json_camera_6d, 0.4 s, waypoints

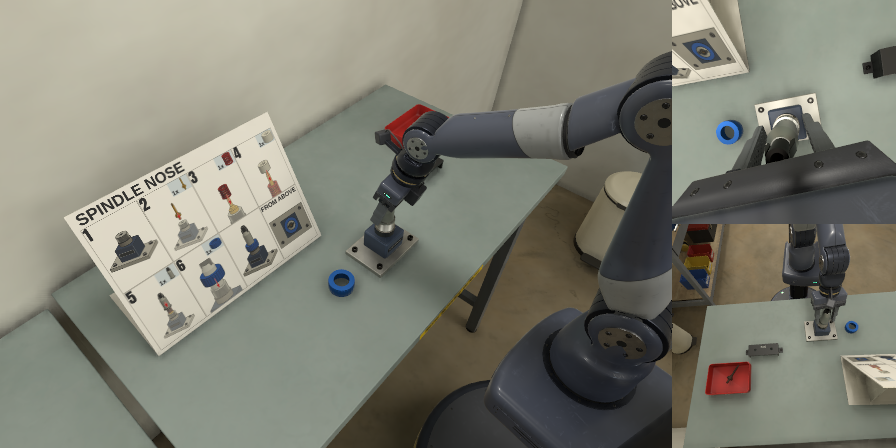R 101 -29 958, -24 52 82, 60 -58 54, 53. Base. Camera 800, 0 -68 -73
{"arm": {"position": [0.101, -0.029, 0.958], "rotation": [-0.761, -0.626, 0.170, 0.602, -0.585, 0.544], "gripper": 0.053}, "base": [0.000, 0.000, 0.000]}

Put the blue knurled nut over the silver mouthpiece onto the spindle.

{"arm": {"position": [0.102, -0.030, 0.956], "rotation": [-0.761, -0.626, 0.170, 0.602, -0.585, 0.543], "gripper": 0.068}, "base": [0.000, 0.000, 0.000]}
